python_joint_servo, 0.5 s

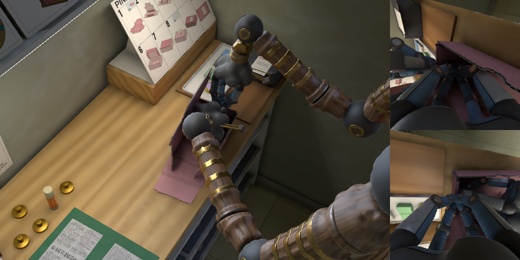R joints 26 11 -25 107 17 -110 -49, 616 -218 883, 11 19 -98, 56 80 22, 2, tips 0 -10 180, 8 -1 177, 3 11 180, -6 2 182. L joints 25 19 -64 87 48 -58 7, 621 -180 831, 19 -72 -67, -85 23 -48, 0, tips 0 10 179, 9 0 180, 0 -9 180, -9 0 180. Torso joints 459. Base. Camera 171 737 1983, 32 -56 -77, -85 -53 4
right.servo_j([0.452, 0.196, -0.444, 1.872, 0.293, -1.919, -0.858])
right.gripper.move(0.002)
right.move_thumb(0.000, -0.010, 0.180)
right.move_index(0.008, -0.001, 0.177)
right.move_middle(0.003, 0.011, 0.180)
right.move_ring(-0.006, 0.002, 0.182)
left.servo_j([0.439, 0.329, -1.120, 1.527, 0.834, -1.014, 0.114])
left.gripper.move(0.000)
left.move_thumb(0.000, 0.010, 0.179)
left.move_index(0.009, 0.000, 0.180)
left.move_middle(0.000, -0.009, 0.180)
left.move_ring(-0.009, 0.000, 0.180)
torso.move(0.459)
base.move(0.000, 0.000, 0.000)

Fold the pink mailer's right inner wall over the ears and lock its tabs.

right.servo_j([0.474, 0.214, -0.394, 1.773, 0.451, -1.920, -0.892])
right.gripper.move(0.000)
right.move_thumb(0.000, 0.016, 0.163)
right.move_index(-0.024, 0.000, 0.154)
right.move_middle(0.000, -0.027, 0.153)
right.move_ring(0.034, 0.000, 0.154)
left.servo_j([0.433, 0.335, -1.120, 1.524, 0.837, -1.012, 0.117])
left.move_thumb(0.000, -0.014, 0.163)
left.move_index(-0.027, 0.000, 0.153)
left.move_middle(0.000, 0.028, 0.153)
left.move_ring(0.028, 0.000, 0.153)
torso.move(0.457)
